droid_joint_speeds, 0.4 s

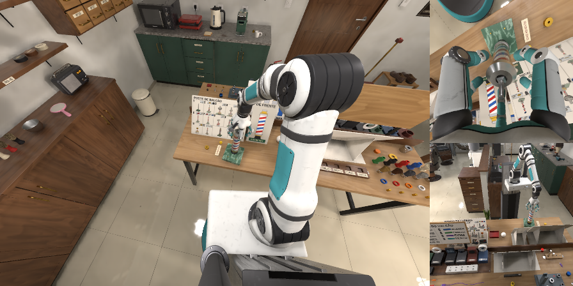R joints -8 23 114 0 44 7, 532 66 257, -2 0 -100, 100 0 -2, 80, tips 0 -48 147, 46 -15 147, 28 39 146, -28 39 146, -46 -15 147. Torso joints 804. Base. Camera 12 190 937, 54 2 -84, 3 -100 0

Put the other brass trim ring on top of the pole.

[0.00, -0.11, -0.01, 0.00, 0.12, 0.00, 0.49, 0.000, 0.000, 0.000, 0.000, 0.000, 0.000, 0.000, 0.000, 0.000, 0.000, 0.000, 0.000, 0.000, 0.000, 0.000, 0.000, 0.000, 0.000, 0.000]
